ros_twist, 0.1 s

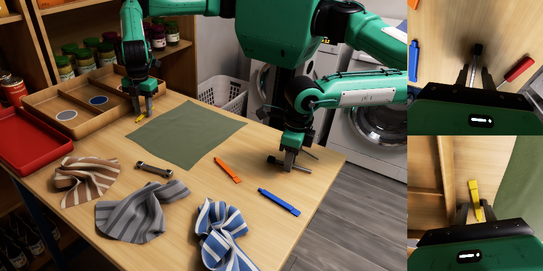R 657 -162 16, 0 0 -100, -32 95 0, 36. L 574 351 12, 0 0 -100, -97 -23 0, 32. Base. Camera 1194 588 551, -61 -54 -58, -66 75 -1

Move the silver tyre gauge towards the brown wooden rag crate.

right_twist: {linear: {x: -0.001, y: 0.010, z: -0.004}, angular: {x: 0.00, y: 0.00, z: 0.00}}
right_gripper: {position: 0.033}
left_twist: {linear: {x: -0.002, y: -0.004, z: 0.010}, angular: {x: 0.00, y: 0.00, z: 0.00}}
left_gripper: {position: 0.029}
cmd_vel: {linear: {x: 0.000, y: 0.000}, angular: {z: 0.00}}
